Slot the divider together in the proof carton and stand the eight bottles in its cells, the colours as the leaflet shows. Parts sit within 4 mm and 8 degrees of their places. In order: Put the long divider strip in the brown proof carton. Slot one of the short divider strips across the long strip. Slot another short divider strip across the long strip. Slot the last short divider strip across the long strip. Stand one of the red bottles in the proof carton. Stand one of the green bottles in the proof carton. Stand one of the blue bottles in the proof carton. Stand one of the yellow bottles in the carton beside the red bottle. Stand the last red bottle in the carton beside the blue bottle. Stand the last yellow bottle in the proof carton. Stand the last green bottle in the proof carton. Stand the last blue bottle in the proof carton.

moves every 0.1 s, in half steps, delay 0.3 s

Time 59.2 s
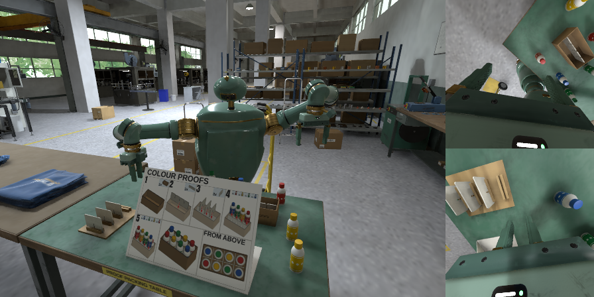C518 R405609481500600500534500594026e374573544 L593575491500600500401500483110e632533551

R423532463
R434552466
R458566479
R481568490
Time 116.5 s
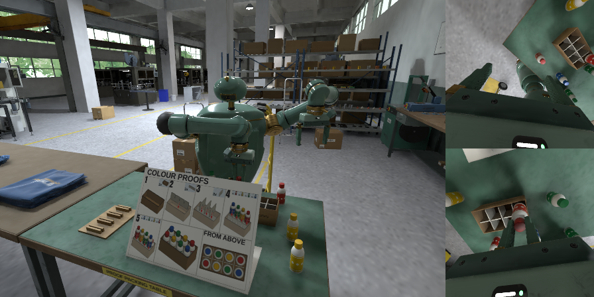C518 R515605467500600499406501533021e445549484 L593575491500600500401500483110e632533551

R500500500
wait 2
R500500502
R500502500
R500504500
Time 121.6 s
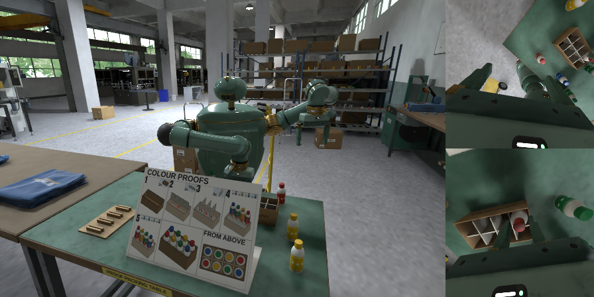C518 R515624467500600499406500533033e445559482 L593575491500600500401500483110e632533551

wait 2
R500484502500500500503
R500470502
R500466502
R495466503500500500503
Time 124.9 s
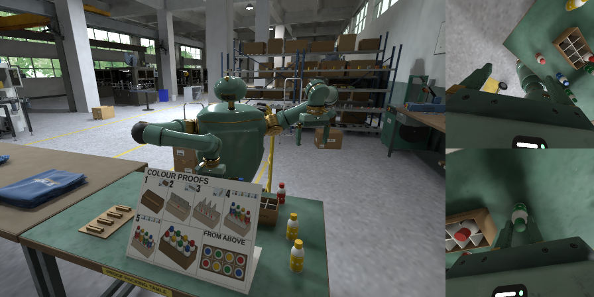C518 R487624478501600500406501533030e416559490 L593575491500600500401500483110e632533551

R499498502500500500496
R500498500500500500496
hold
R500500502500500500496
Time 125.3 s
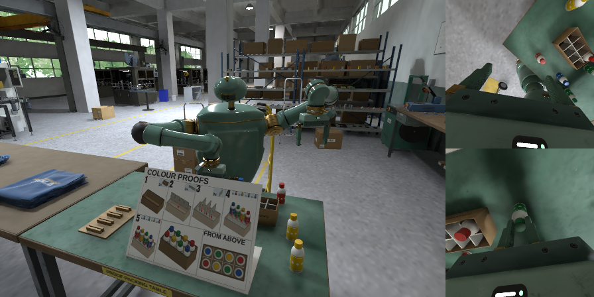C518 R488625478501600500406501533023e416559490 L593575491500600500401500483110e632533551

R499500502498500500505
hold
R500498500500500500500
hold
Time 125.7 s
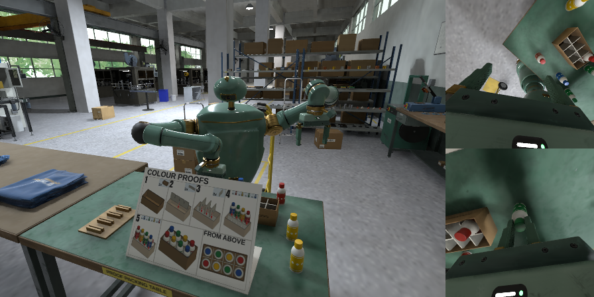C518 R488624478501600500406501533022e416559489 L593575491500600500401500483110e632533551

hold
R500488502
R500474502
R500458500
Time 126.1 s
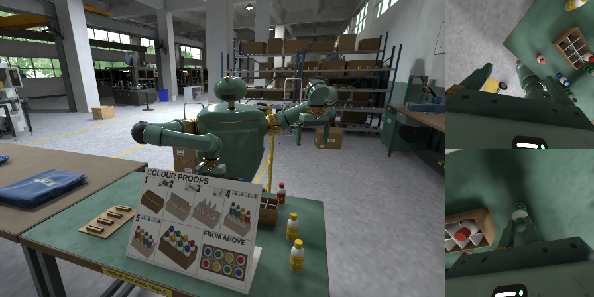C518 R488624478501600500406501533021e416559489 L593575491500600500401500483110e632533551

R500444498
R500432500
R502426500
R502420501
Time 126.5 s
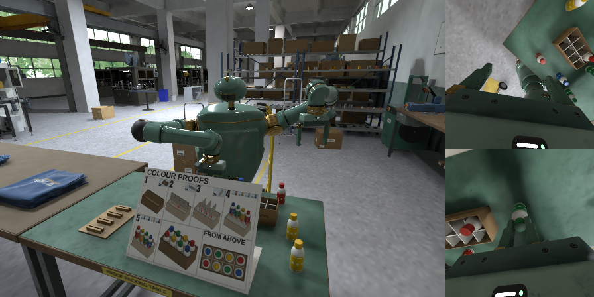C518 R488619478501600499406501533021e416556490 L593575491500600500401500483110e632533551

R508422500
R527440492
R550462484
R567484478
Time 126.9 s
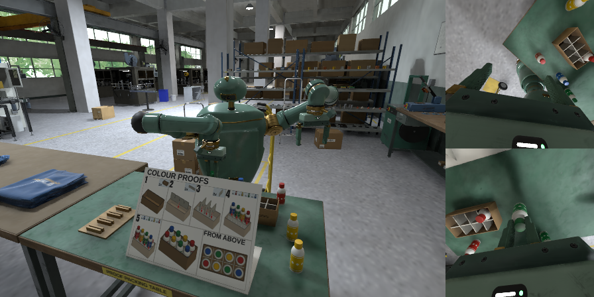C518 R488603478501600499406501533021e417548493 L593575491500600500401500483110e632533551

R574494474
R575498472
R573500470498500500500
R573500470
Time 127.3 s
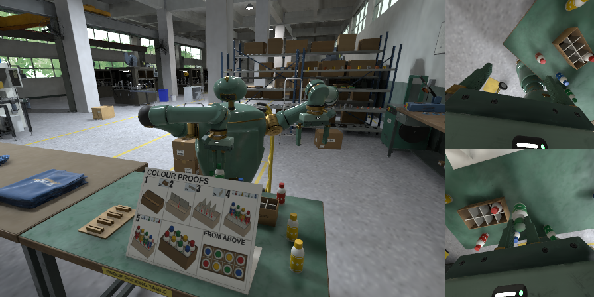C518 R498594475500600500406500533021e427542490 L593575491500600500401500483110e632533551

R575500470
R573500468
R572500466
R570506467
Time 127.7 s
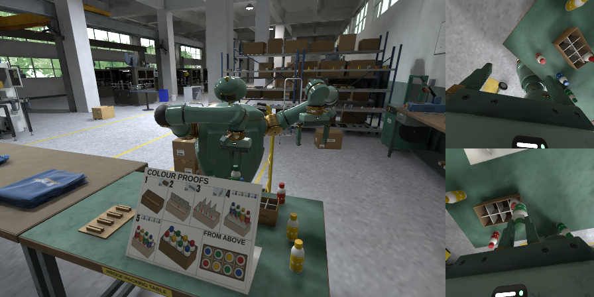C518 R514594468499600500406499533021e445541487 L593575491500600500401500483110e632533551

R565516472
R542536486
R516552496
R502548500
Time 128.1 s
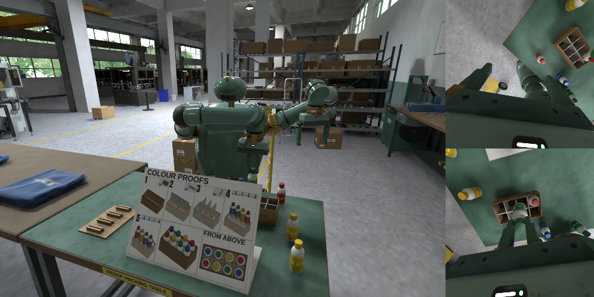C518 R530594461499600500406499533021e463543487 L593575491500600500401500483110e632533551

R500532500
R500514500
hold
hold
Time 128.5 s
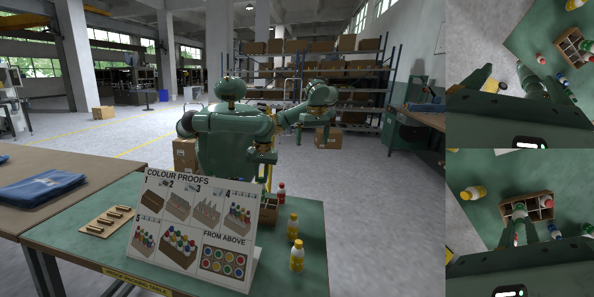C518 R536603459500600500406500533021e469548486 L593575491500600500401500483110e632533551

R499500502
hold
hold
R500500502
R500502502
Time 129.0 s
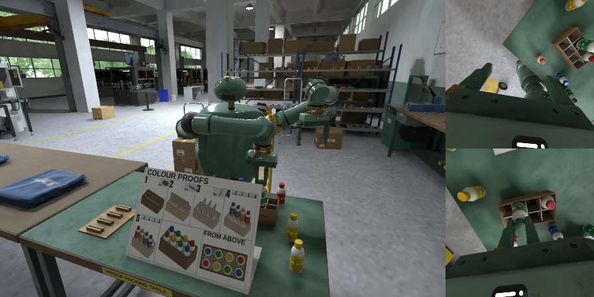C518 R536605459500600499406500533021e468549486 L593575491500600500401500483110e632533551

R503504503
hold
R500500502
hold
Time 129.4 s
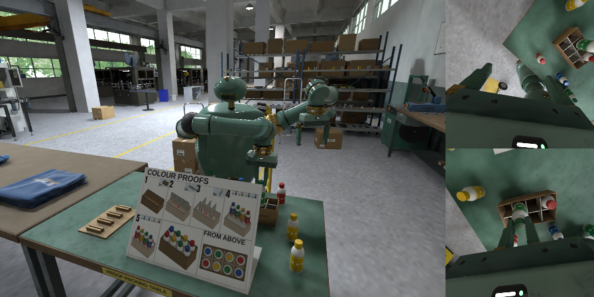C518 R536606459500600499406500533021e468550486 L593575491500600500401500483110e632533551

hold
R500500502
R500502502
R500504502
R498506500
R498506500
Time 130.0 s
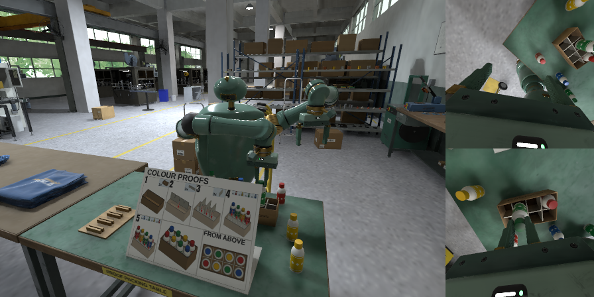C518 R536606460500600500406500533021e469550486 L593575491500600500401500483110e632533551

R500506502
R500508502
R500510502
R499510502
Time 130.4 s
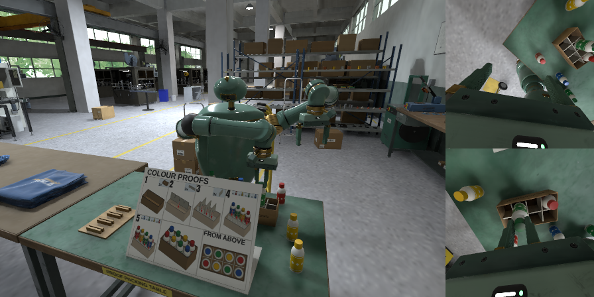C518 R536608460500600500406500533021e469551485 L593575491500600500401500483110e632533551

R500510502
R502510501
R500510500
R498510500
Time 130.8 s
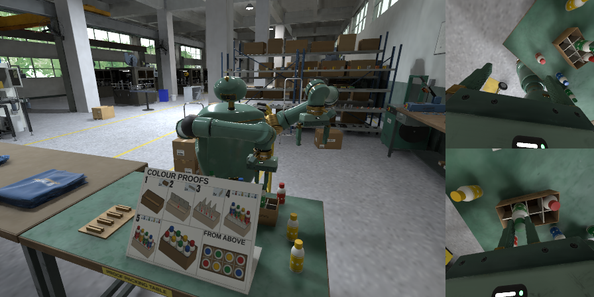C518 R536610460500600499406500533021e468552485 L593575491500600500401500483110e632533551

R498508500
R500508500
R500508500
R500510502
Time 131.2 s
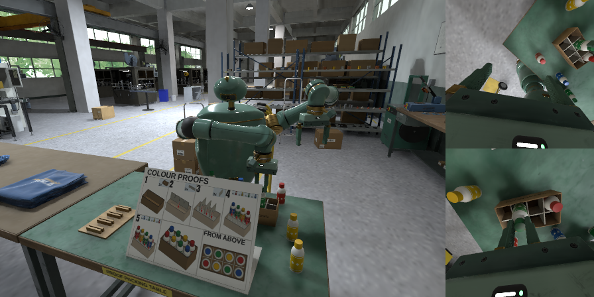C518 R536613460500600499406500533021e469553485 L593575491500600500401500483110e632533551

R499510502
R499510502
R500508502
R500508502
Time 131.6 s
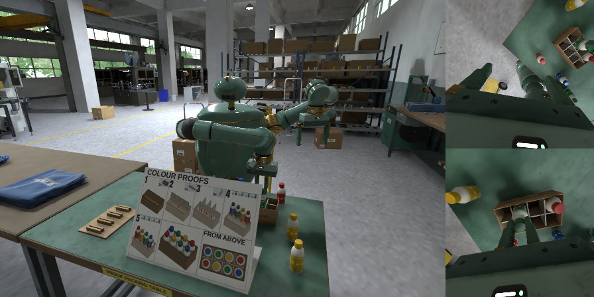C518 R536615460500600499406500533021e469555484 L593575491500600500401500483110e632533551

R500510502
R498510500
R498510499
R498510499
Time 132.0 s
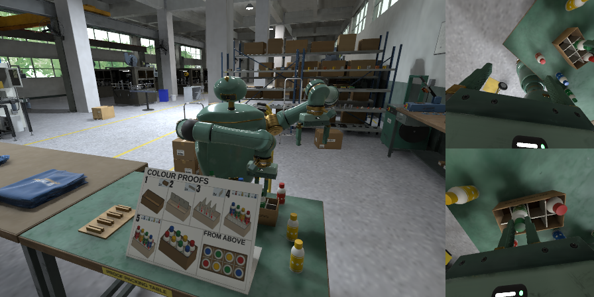C518 R536617460500600499406500533021e468556484 L593575491500600500401500483110e632533551

R500508500
R500508502
R500510502
R500510500
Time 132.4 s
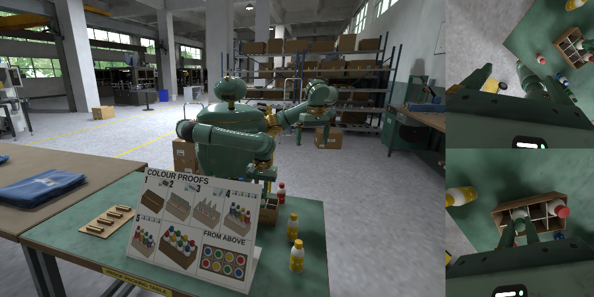C518 R536620460500600500406500533021e468557484 L593575491500600500401500483110e632533551

R500510500
R500508502
R500506502
R500504502
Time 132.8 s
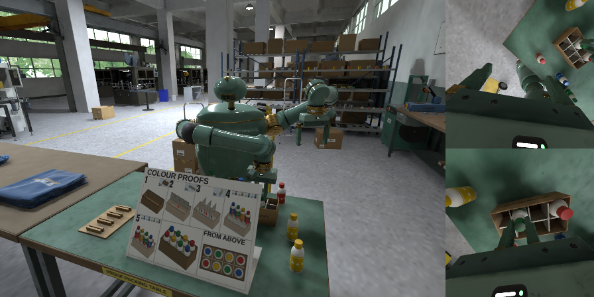C518 R536622460500600500406500533021e469559484 L593575491500600500401500483110e632533551

R499502502
R499502502
R498504500
R500506500
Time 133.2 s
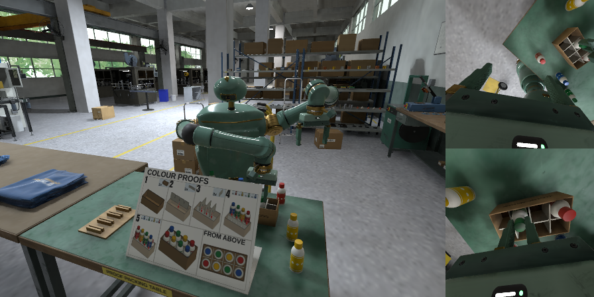C518 R537623460500600500406500533021e469560483 L593575491500600500401500483110e632533551

R500498500
hold
hold
hold
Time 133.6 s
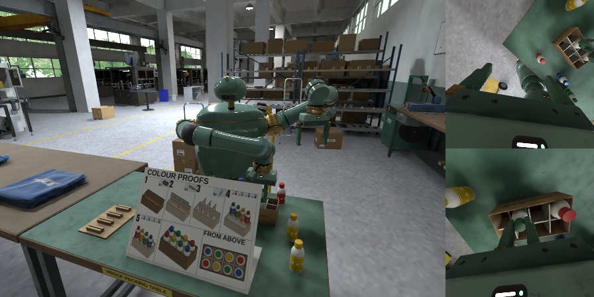C518 R536624460500600500406500533021e469560483 L593575491500600500401500483110e632533551

hold
hold
R500500502500500500514
R500500502500500500512
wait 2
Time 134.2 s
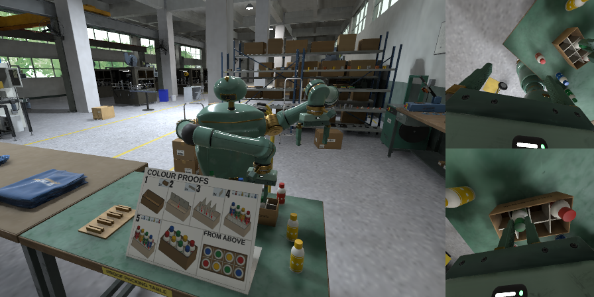C518 R536623460500600499406500533021e469560483 L593575491500600500401500483110e632533551

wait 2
R500484500500500500503
R500470500
R501468504
R498470509
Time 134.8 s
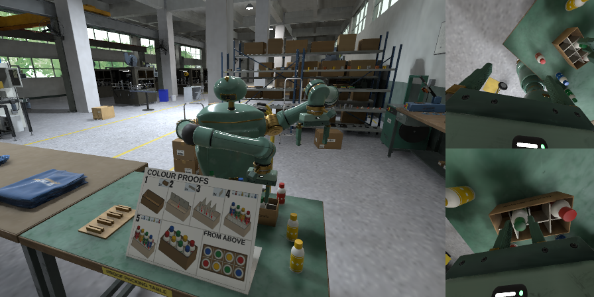C518 R537624460500600500406500533033e469560483 L593575491500600500401500483110e632533551

R492468527
R485470547500500500505
R477480565
R471492575500500500503
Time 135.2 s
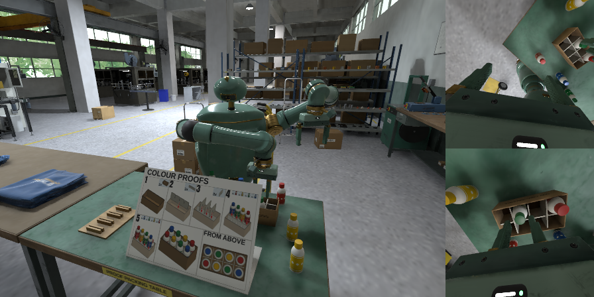C518 R537617460500600499406500533036e468556484 L593575491500600500401500483110e632533551

R468500580
R467504584
R467504586
R470500588
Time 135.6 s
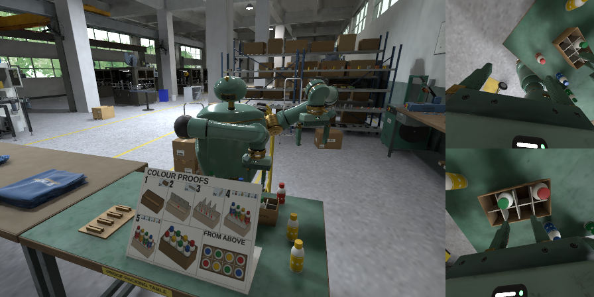C518 R532613473500600499406501533044e460552484 L593575491500600500401500483110e632533551

R471500585
R474506580
R479524565
R484540545e502534491
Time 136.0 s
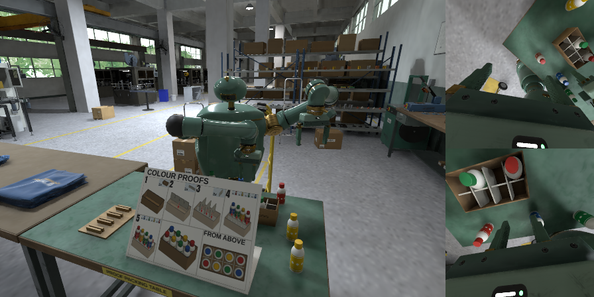C518 R525614492500600498406501533044e453551483 L593575491500600500401500483110e632533551

R491540521
R495534505502500500495
R498524500
R500518500
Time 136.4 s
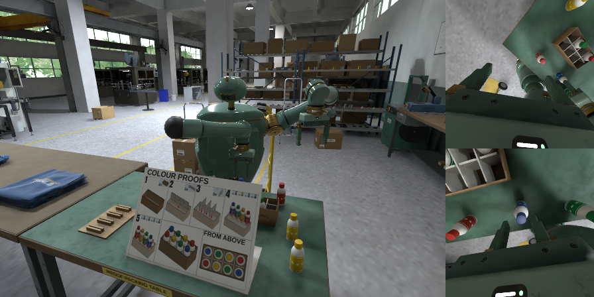C518 R520618505500600499406500533044e452554482 L593575491500600500401500483110e632533551

hold
hold
R500500502
hold
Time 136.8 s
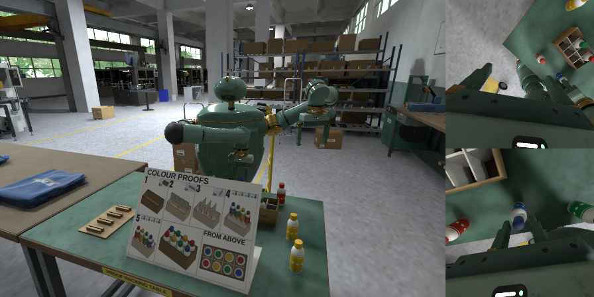C518 R520624506500600499406500533039e452558482 L593575491500600500401500483110e632533551

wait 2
R500496498500500500496
R500494498
R498496499500500500496
hold
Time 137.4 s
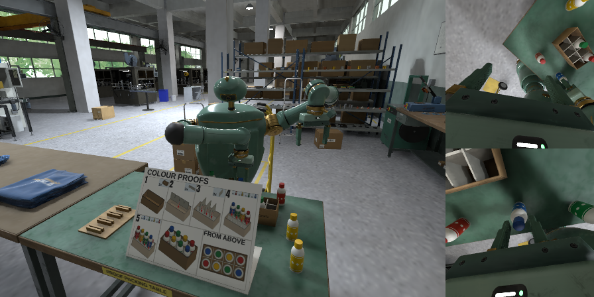C518 R520625506500600500406500533039e453558482 L593575491500600500401500483110e632534551

R500500502500500500496
hold
R500498500500500500496
hold
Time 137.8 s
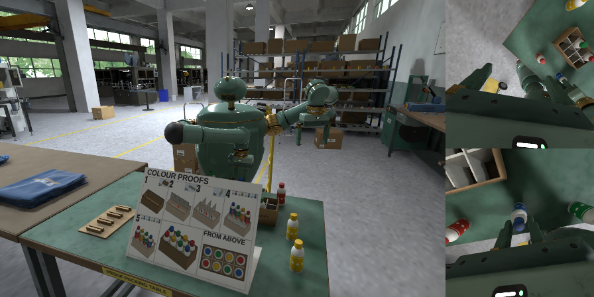C518 R520624505500600500406500533028e452558482 L593575491500600500401500483110e632534551

R498500500500500500496
R500500502
R500500502498500500496
hold
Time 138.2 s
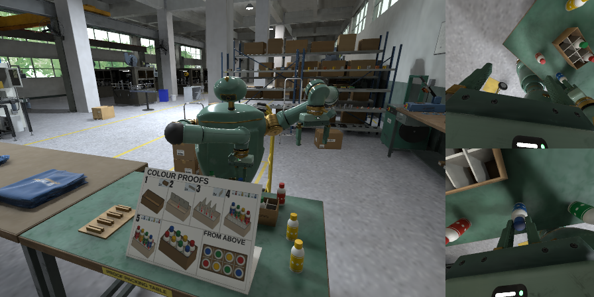C518 R520624505500600500406500533022e452558482 L593575491500600500401500483110e632534551

R498500500500500500496
R498500500500500500505
hold
hold
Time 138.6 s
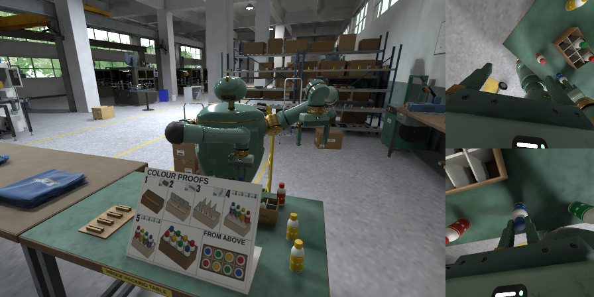C518 R520624506500600499406500533022e453558482 L593575491500600500401500483110e632534551

R500488502
R500474502
R502456501
R502440500
R500426500
